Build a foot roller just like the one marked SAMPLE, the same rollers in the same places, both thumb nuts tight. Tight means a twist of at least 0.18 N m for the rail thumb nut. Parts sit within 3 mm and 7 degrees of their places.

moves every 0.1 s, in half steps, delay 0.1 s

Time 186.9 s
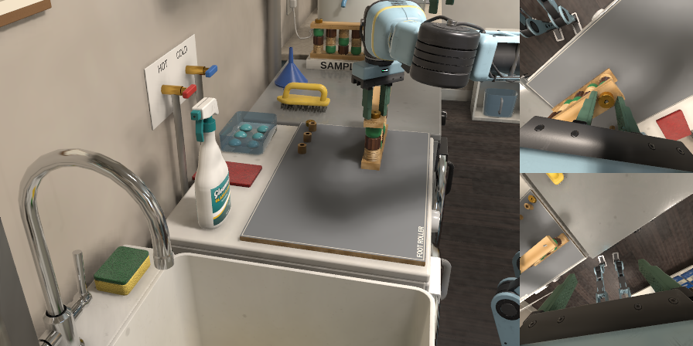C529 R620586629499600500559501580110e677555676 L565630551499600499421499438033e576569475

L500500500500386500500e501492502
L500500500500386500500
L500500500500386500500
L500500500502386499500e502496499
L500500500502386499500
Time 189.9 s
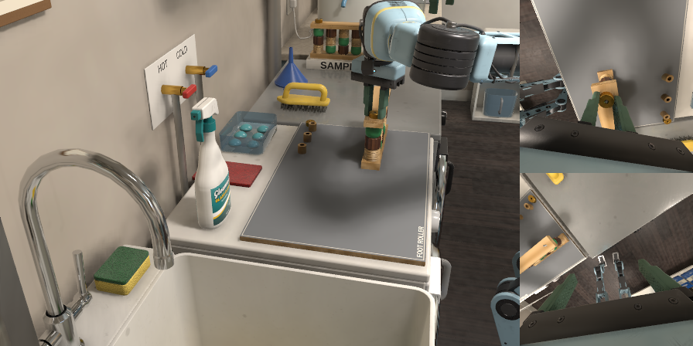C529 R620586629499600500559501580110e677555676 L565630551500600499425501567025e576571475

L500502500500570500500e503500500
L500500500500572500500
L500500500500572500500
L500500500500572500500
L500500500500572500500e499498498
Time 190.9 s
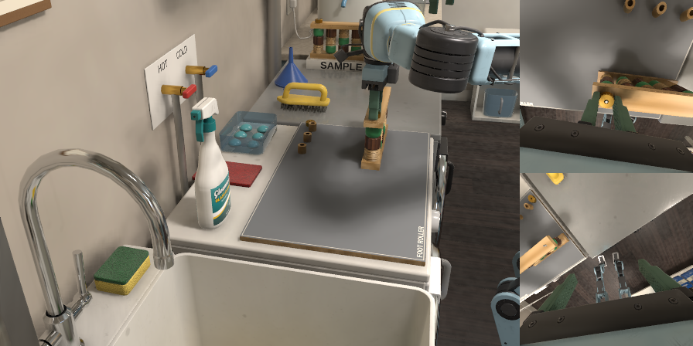C529 R620586629499600500559501580110e677555676 L565630551500600499547501588025e575572475

L500500500500526500500
L500500500500526500500
L500500500500526500500
L500500500500524500500
L500500500500526500500
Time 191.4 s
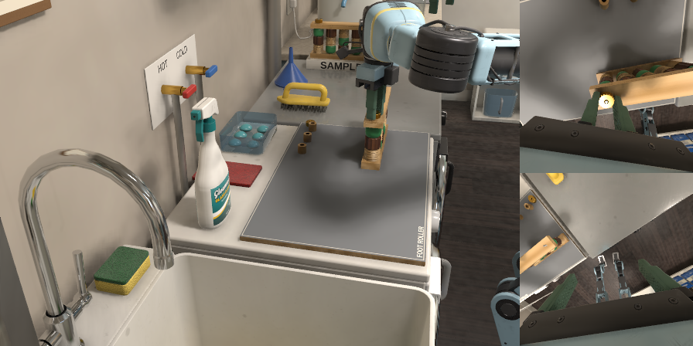C529 R620586629499600500559501580110e677555676 L565630551500600499566501575025e575572475

L500500500500526500500
L500500500500496500500
hold
hold
hold
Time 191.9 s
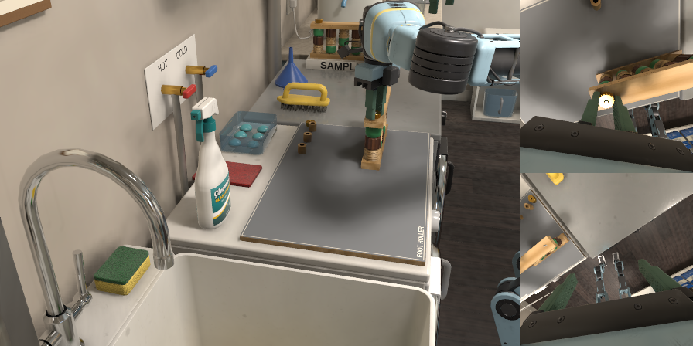C529 R620586629499600500559501580110e677555676 L565630551500600499571501570024e575572475

hold
L500500500500528500500
L500500500500552500500
L500500500500540500500
L500500500500516500500
hold
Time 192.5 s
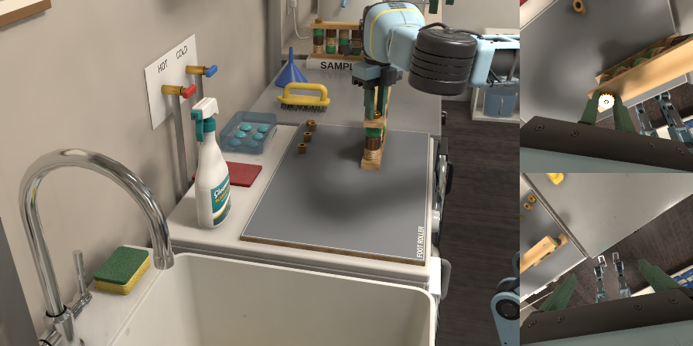C529 R620586629499600500559501580110e677555676 L565630551500600499586500551025e575573475

hold
L500500500500502500515
L500500500500502500513
hold
hold
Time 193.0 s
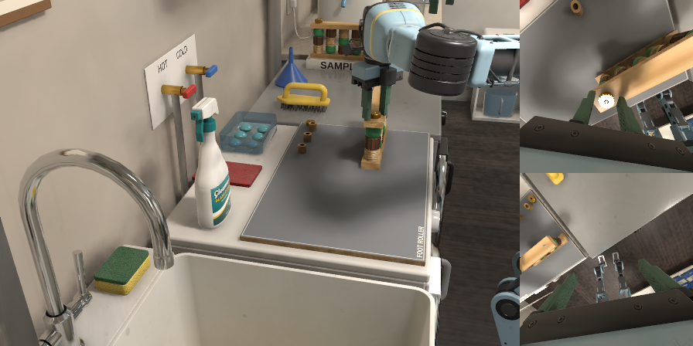C529 R620586629499600500559501580110e677555676 L565630551500600499587500550038e575573475

L500490500
L500472503500498500500
L494466512500488500500e496482511
L486476524500474500500e490480526
L479492538500458500500e484484541
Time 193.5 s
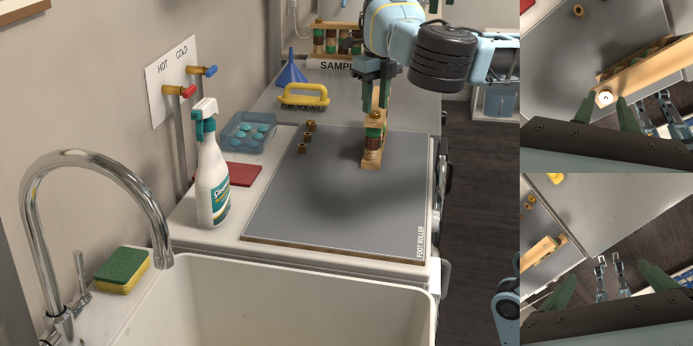C529 R620586629499600500559501580110e677555676 L564624553500600499583500555038e574570478

L472508551500442500500e480490552
L468518559500436500500e479492560
L469524561500434500500e482496563
L468526562501432502500e483502565
L467528560501434502500e486502563
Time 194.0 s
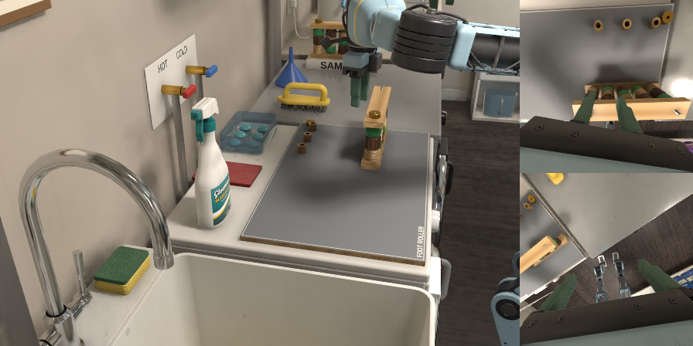C529 R620586629499600500559501580110e677555676 L556628568501600499540501592038e569568495

L468530559500434500500
L469530561500434500500
L468532562501434502500
L467530560501434502500e497510569
L468530559501432502500e499510572
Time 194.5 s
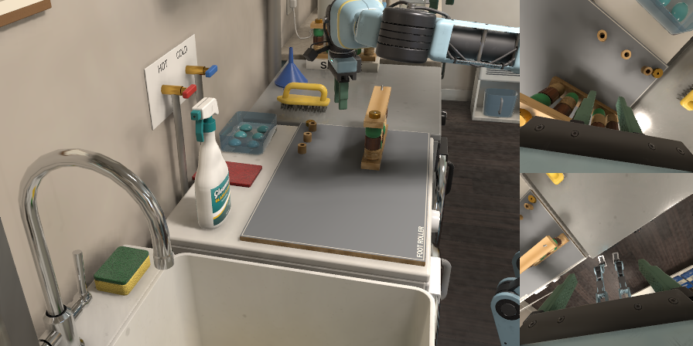C529 R620586629499600500559501580110e677555676 L547637585501600499478501597038e567571514

L469532561500432503500e503514574
L469534561498434501500e508522576
L468530562501434502500e510526576
L468530559501434502500e516526577
L468530559500434500500e524532586
